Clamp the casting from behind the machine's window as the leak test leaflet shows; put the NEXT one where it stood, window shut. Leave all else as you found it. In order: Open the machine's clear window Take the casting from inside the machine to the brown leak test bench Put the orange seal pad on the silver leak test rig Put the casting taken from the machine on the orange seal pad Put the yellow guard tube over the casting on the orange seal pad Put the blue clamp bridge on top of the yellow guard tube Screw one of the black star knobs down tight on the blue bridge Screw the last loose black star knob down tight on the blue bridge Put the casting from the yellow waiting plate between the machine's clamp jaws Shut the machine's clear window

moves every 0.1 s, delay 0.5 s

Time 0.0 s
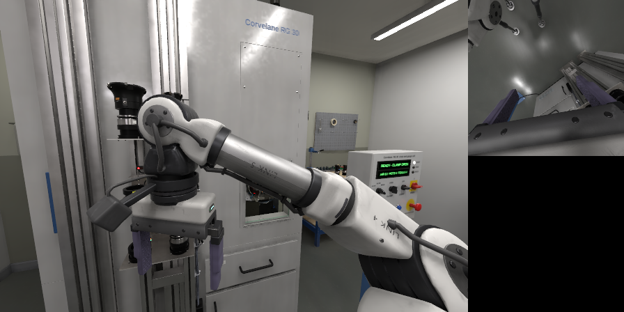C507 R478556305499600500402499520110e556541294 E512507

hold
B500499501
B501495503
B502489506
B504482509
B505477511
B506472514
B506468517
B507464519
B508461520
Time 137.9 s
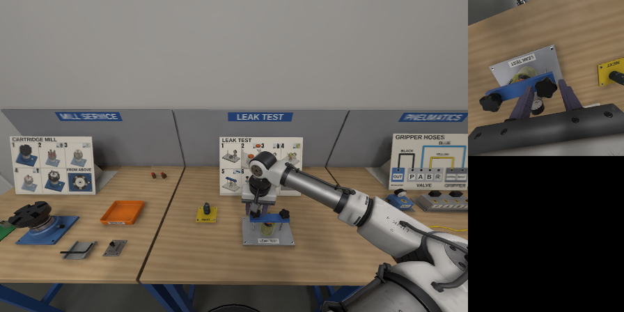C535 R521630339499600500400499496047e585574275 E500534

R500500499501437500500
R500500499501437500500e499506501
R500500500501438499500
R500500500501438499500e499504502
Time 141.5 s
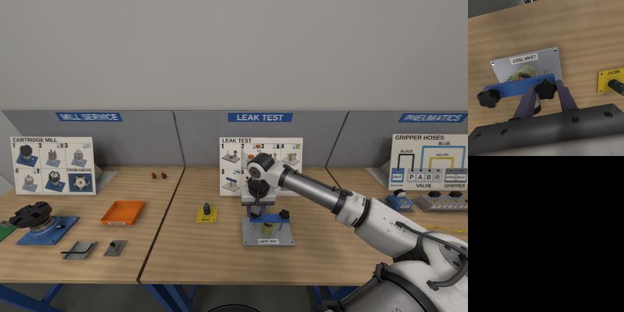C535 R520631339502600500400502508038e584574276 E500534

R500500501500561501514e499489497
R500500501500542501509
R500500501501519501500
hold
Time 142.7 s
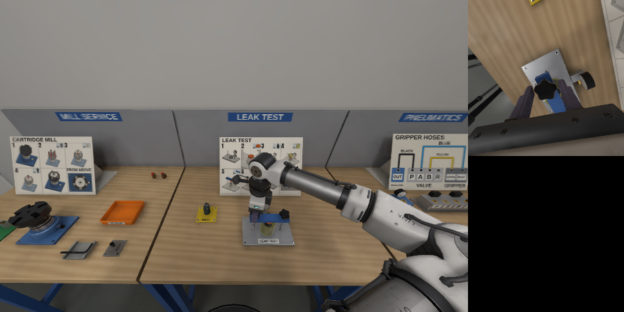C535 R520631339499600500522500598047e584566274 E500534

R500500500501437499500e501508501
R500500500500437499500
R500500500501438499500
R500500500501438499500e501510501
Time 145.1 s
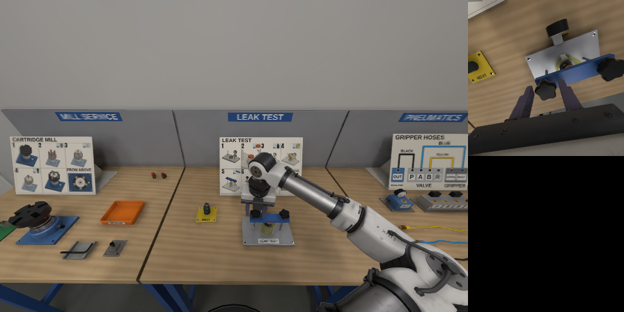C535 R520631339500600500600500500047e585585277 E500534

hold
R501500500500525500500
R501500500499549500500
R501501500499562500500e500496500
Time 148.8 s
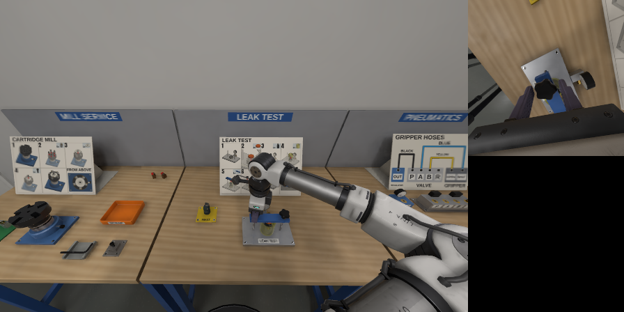C535 R521631339500600500520500598048e584567274 E500534

R500500500501438499500
R500500500501438499500e500509502
R500500500500437500500
R500500500501437499500e500506501
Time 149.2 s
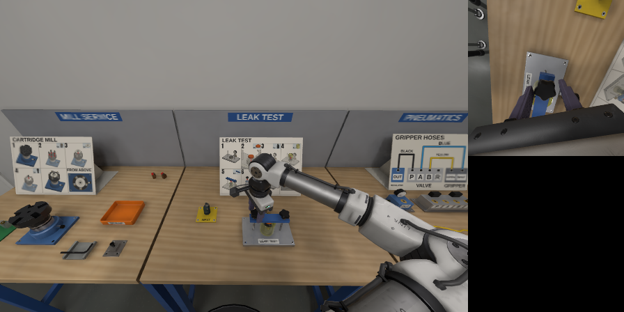C535 R521631339500600500448500585048e584572275 E500534

R500500500501438499500
R500500500501438499500e500506501
R500500500500437500500
R500500500501437500500e500505500
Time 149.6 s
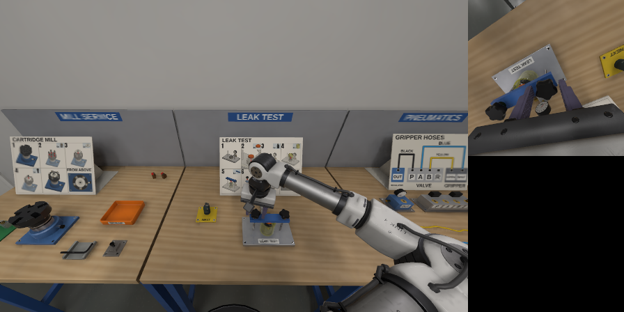C535 R521631339500600500401500514048e585576275 E500534

R500500500501437500500
R500500500501438499500
R500500500501438499500e500506501
R500500500501437499500
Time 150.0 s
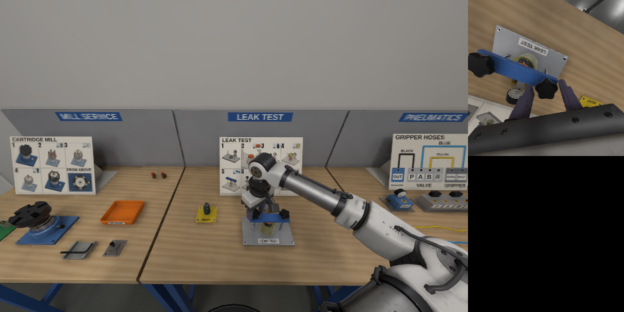C535 R521631339500600500427500432048e585578276 E500534

R500500500501437500500e500503500
R500500500501438500500
R500500500501438499500e501502500
R500500500501437499500
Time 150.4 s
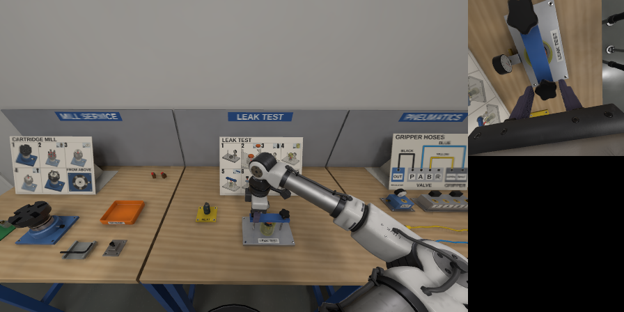C535 R520631339499600500506500400048e585581276 E500534

R500500500501437499500e500503500
R500500500501442500482
R500501500500462500500
hold
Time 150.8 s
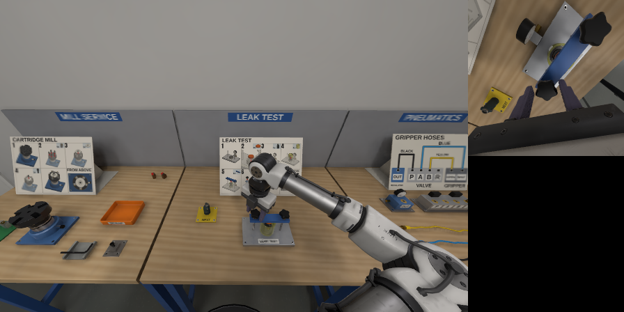C535 R520631339499600500581500442048e585584276 E500534

R500500501500497500500
hold
hold
R501499500500505500500
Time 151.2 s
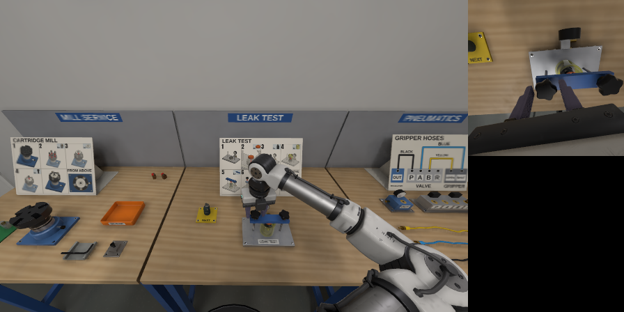C535 R520632339500600500597500524048e585586276 E500535

R501499500500525500500
R501499500500548500500e501495499
R500500500499560500500
R500500500499563500500e501494500
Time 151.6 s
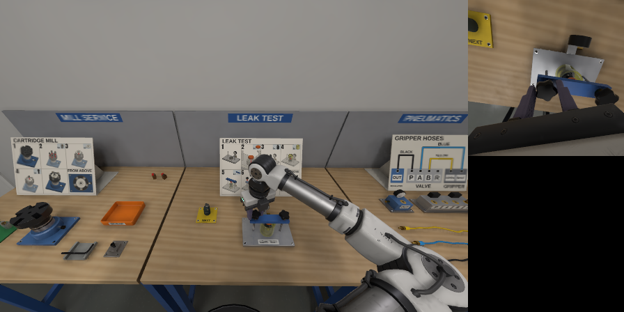C535 R520633339500600499593501538038e584587277 E500534

R500500500499563501500
R500500500499563501500e501493498
R500500500499563501500
R500500500499563501500
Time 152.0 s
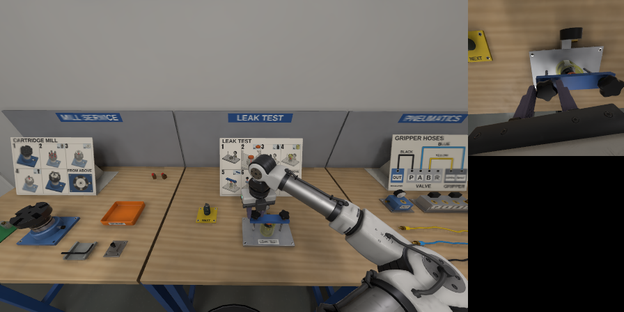C535 R520632339500600500600500506038e585586276 E500535

R500500501499562501500e500496500
R499500501499562501500e500492500
R499500501499563501500
R499500501499563502500e500493499
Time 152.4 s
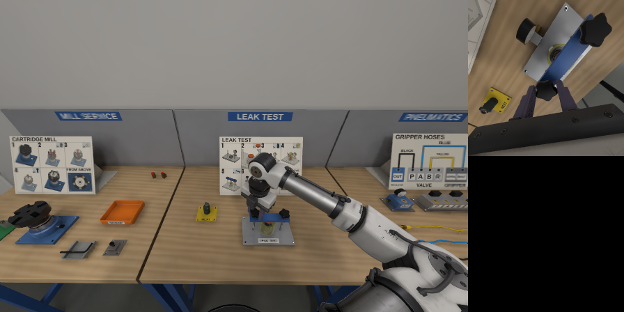C535 R521631339500600500568500426038e585583276 E500534

R499500501499563502500
R499500501499563502500
R499500502498562502500e501494499
R499500502499562503500
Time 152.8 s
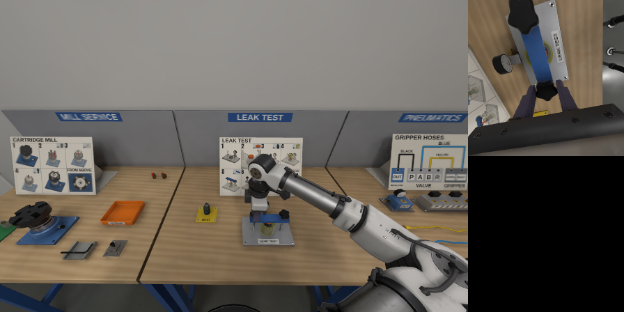C535 R521632339501600500486501401038e585581276 E500534

R500500502499563503500e499492499
R500500502500563502500
R500500502500563502500
R500500502500563502500e500492497
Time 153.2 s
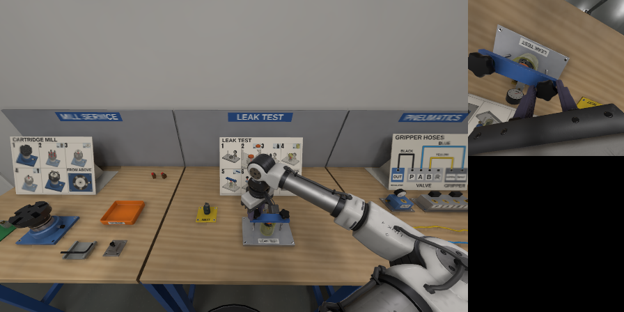C535 R521631339501600501414502449038e585578276 E500534

R500500502500563502500
R500500502500563501500
R500500502500563501500e500490497
R501500502500559501514
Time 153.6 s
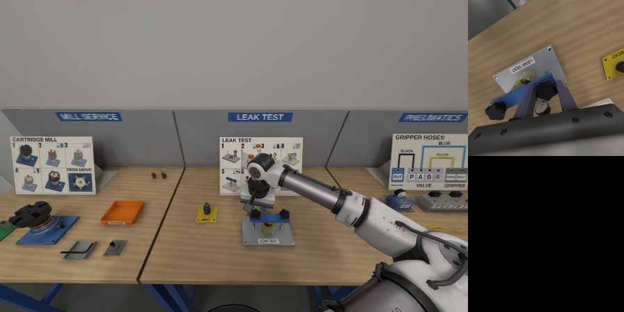C535 R521631339501600499406501534038e584574276 E500534

R501500501500538500509
R501500501500515500500
hold
hold
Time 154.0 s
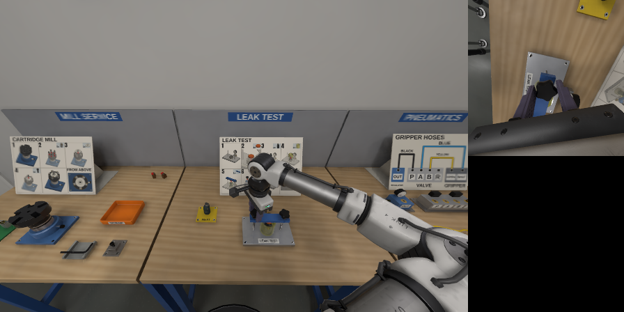C535 R520631339500600499467501594038e584571275 E500534

hold
hold
hold
R499500500501476500500
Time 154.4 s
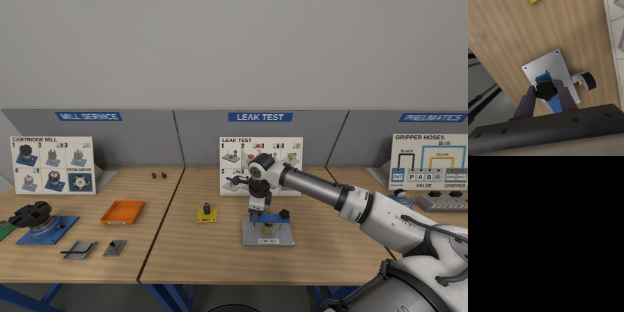C535 R520631339500600499522501598038e584568275 E500534

R499499500501451500500e501509501
R500500500501438500500
R501500500501438500500e500508501
R500500500501438499500
R500499500501437499500e500508502
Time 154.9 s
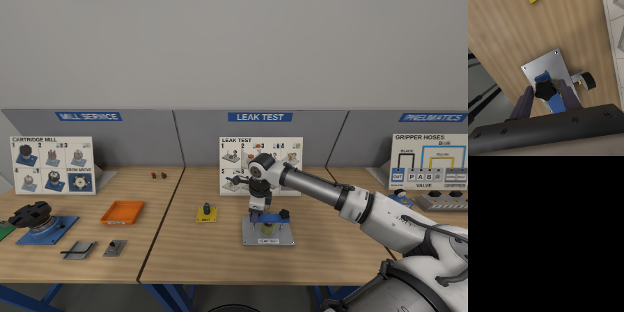C535 R521631339500600499522501598047e584568275 E500534

R500500500501437499500
R500501500500437500500e500508502
R500501500500438500500
R500500500501438499500e500506501
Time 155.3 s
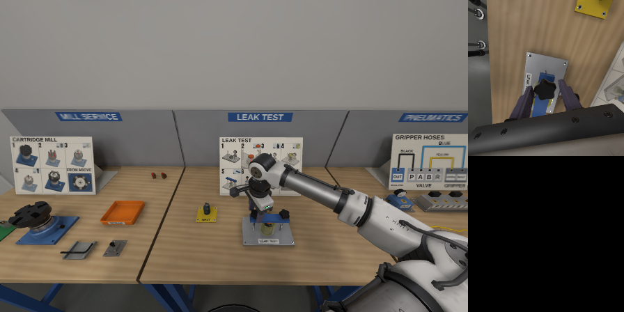C535 R520632339499600500448500585047e585572275 E500534

R500500500501437499500
R500499500501437499500e500505501
R500500500501438500500
R500500500501438500500e500504500
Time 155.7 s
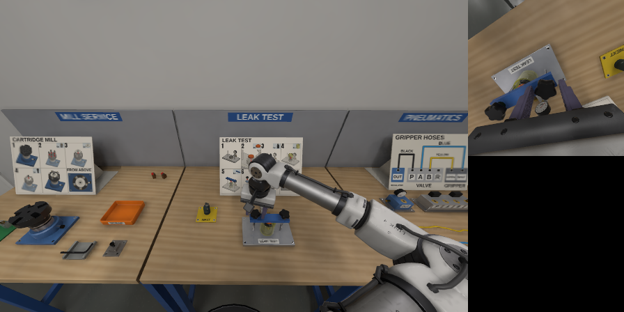C535 R520632339499600500401499513047e585576275 E500534

R500500500501437500500
R500500500501437499500e499504502
R500501500501438499500
R500500500501438499500e500505501
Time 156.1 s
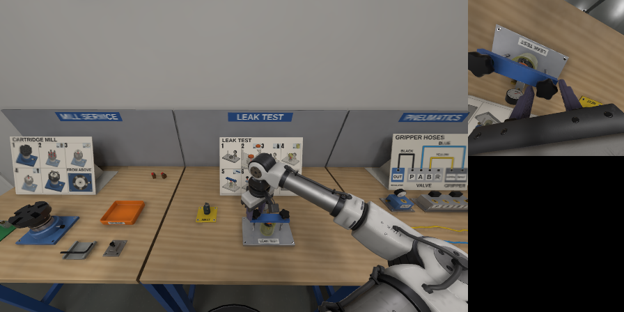C535 R520631339500600500427500432047e585579276 E500534

R500500500501437500500
R500500500501437500500e500503500
R500500500501437499500
R500500500501438499500e499502502
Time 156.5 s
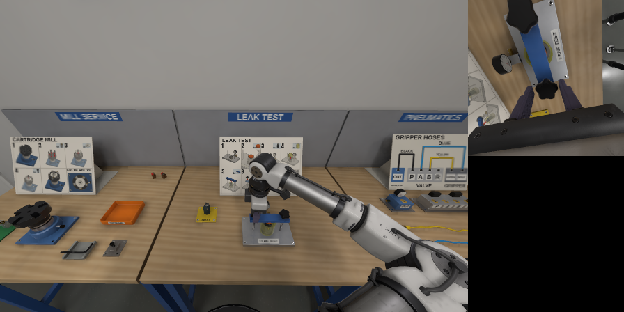C535 R520631339499600500507500400047e585582276 E500534

R500500500501438500500
R501500500501442500483e500502499
R501499500501462500500
R500500500500484500500
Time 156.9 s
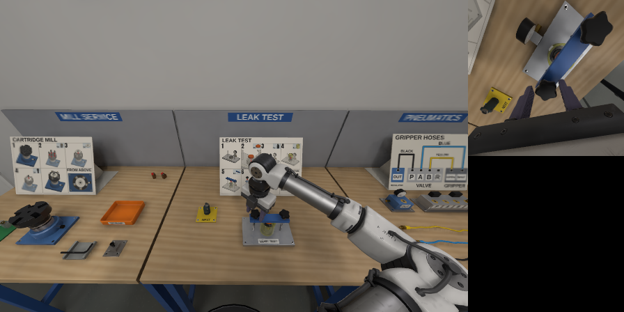C535 R520632339499600500581500442047e585584276 E500534

hold
hold
hold
R500500501500504500500
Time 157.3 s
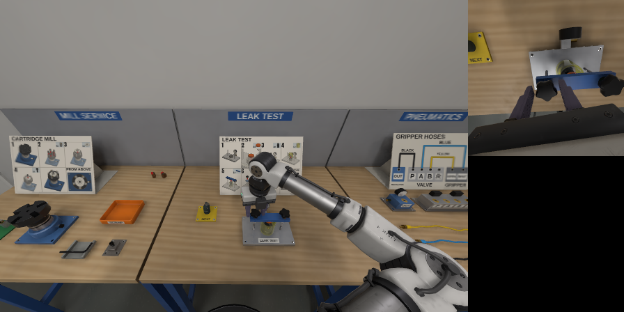C535 R520631339499600500597501524047e585585276 E500534

R500500501500522500500
R500500501500542500500
R500500500499554500500e501496499
R500500500499557500500
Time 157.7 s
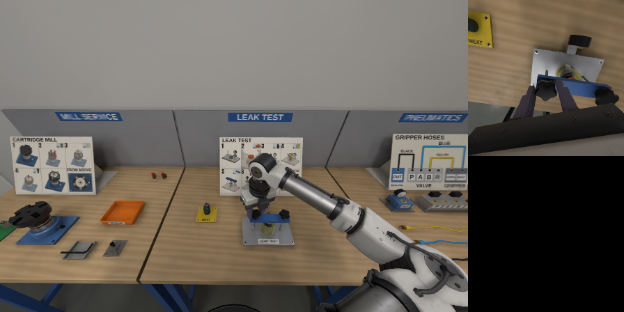C535 R520631339499600499593501538039e585586276 E500534

R500500500499557500500
R500500501499556501500e500495500
R500500501499555501500
R500500501499555501500e500495500
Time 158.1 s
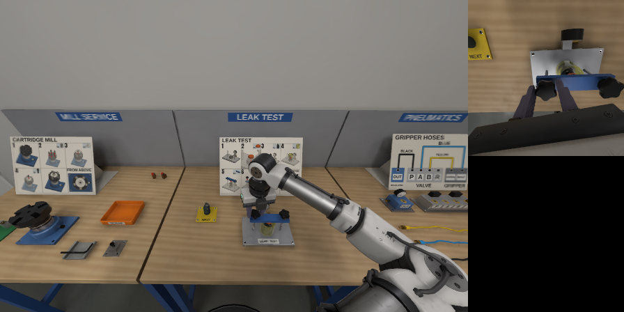C535 R520631339499600500599501510039e585586276 E500534

R499500501499556501500
R499500501499556501500e499493501
R499500501499556501500
R499500501499556501500
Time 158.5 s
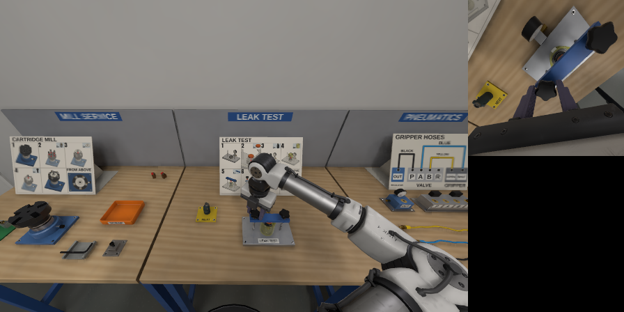C535 R520631339500600500577500436039e585584276 E500534

R499500501499556501500e500494500
R499500502499555501500
R499501502499555502500e499494501
R499501502499554502500
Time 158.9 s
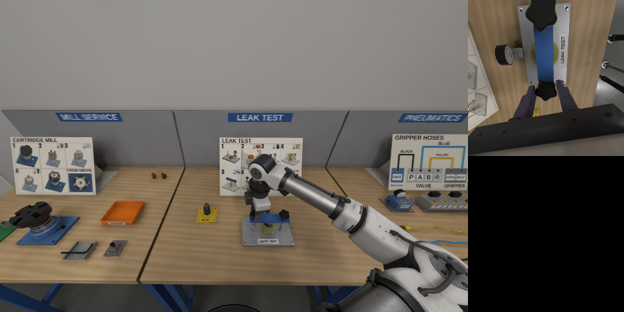C535 R520632339500600500509500400039e585582276 E500534

R499500502499548502500
R499500502499540502500e500498500
R499500502499535503500
R499500502500534503500e500496498
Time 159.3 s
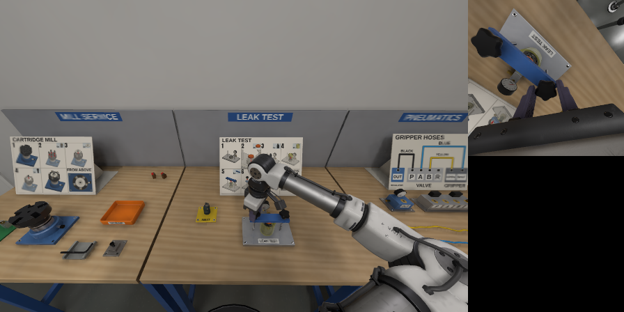C535 R521631339501600501436501423039e585579276 E500534

R499500502500534502500
R500500502500534502500
R500500502500534502500
R500500502501534502500e501496496
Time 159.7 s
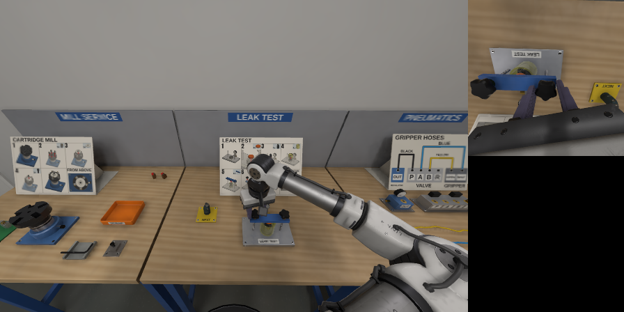C535 R521632339502600500402502480039e585577276 E500534

R500500502501534502500
R500500502501534502500
R500500502501534502500
R500500502501536501500e501495497
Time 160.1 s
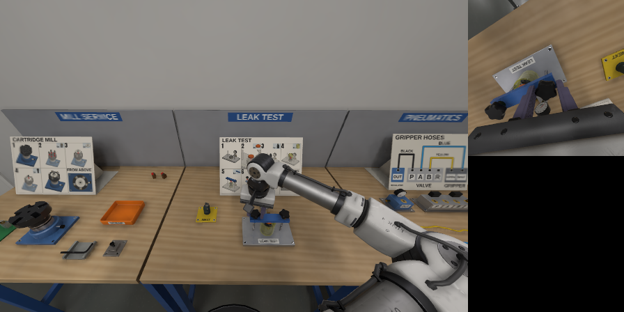C535 R520631338501600499404502528039e584575276 E500534

R500500502501536501500
R500500501500536501500
R499500501500536501500
R499500501500536501500e499492499
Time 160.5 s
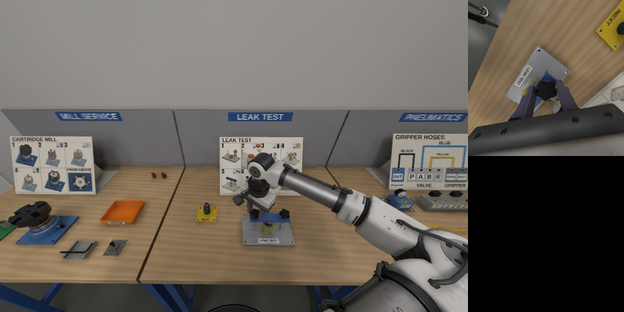C535 R520631338501600499427501568039e584573276 E500534

R498500501500537500500
R498500501500535500500
R499500502500524501490
R499500502500511501490
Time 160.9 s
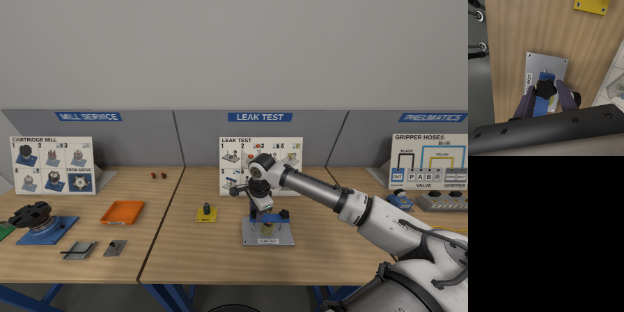C535 R521631339500600500466500594039e584572275 E500534

R499500501500504500490
R499500501501502500500
hold
hold
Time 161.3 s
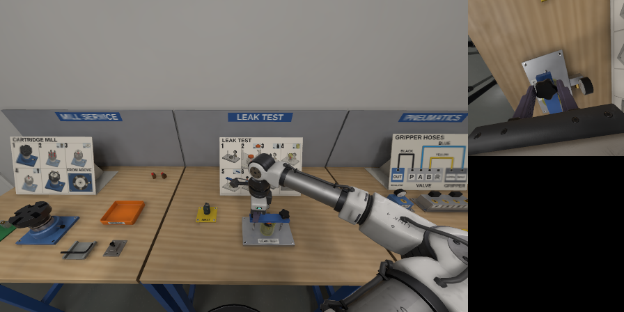C535 R521632339500600499513500599039e584569275 E500534

R500500500500500500500
hold
hold
hold
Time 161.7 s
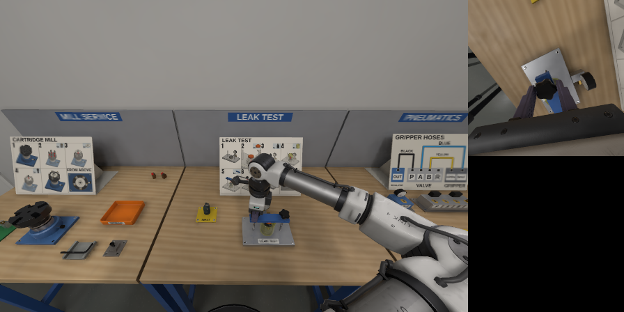C535 R521632339500600499521501598038e584569275 E500534

R500500500500500500514
R500500500500500500512
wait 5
R500493500
R499485501
R500480501
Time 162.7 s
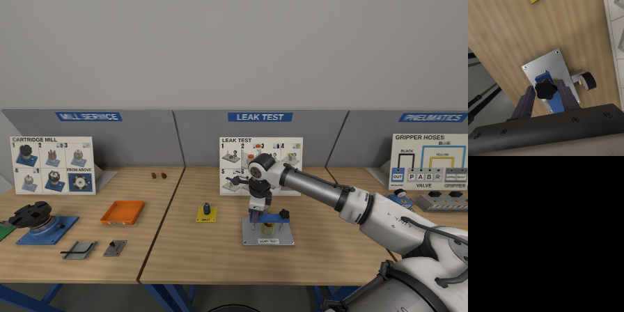C535 R521632339500600499521501598050e584569275 E500534

R500479500
R500485499
hold
hold
hold
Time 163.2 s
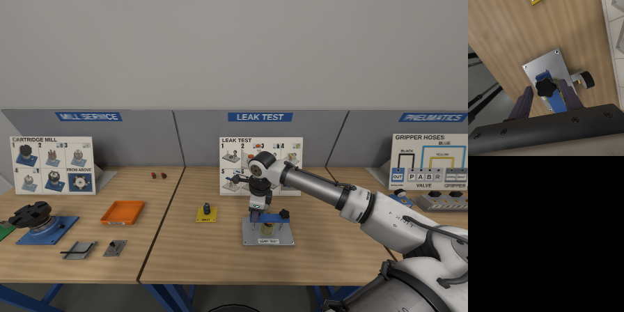C535 R520629339500600499521501598050e584568275 E500534

hold
hold
B493501500
B480503501
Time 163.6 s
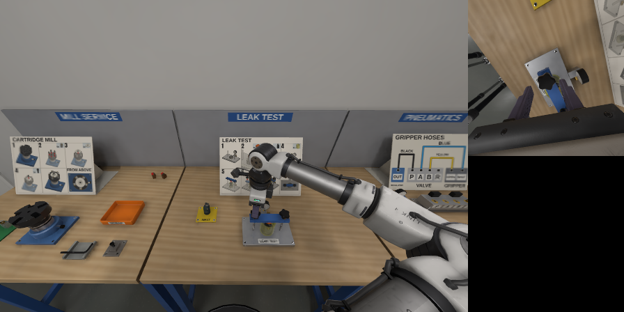C535 R520623339500600499521501598050e584565274 E500534

R500499499 B463505501
B451507501
B445508501
B448508501
B457506501
B471504501
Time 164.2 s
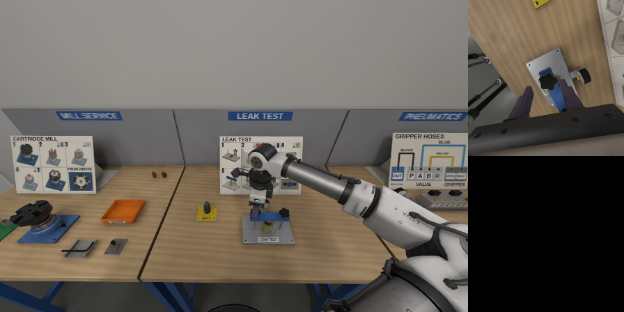C535 R520623338500600499521501598050e583565273 E500535

hold
hold
hold
hold
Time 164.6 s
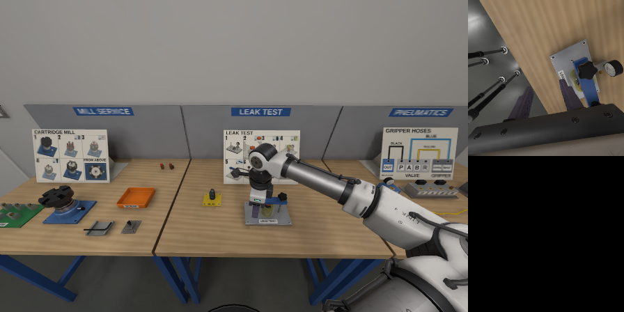C535 R520623339500600499521501598050e584566275 E500534

hold
hold
hold
hold
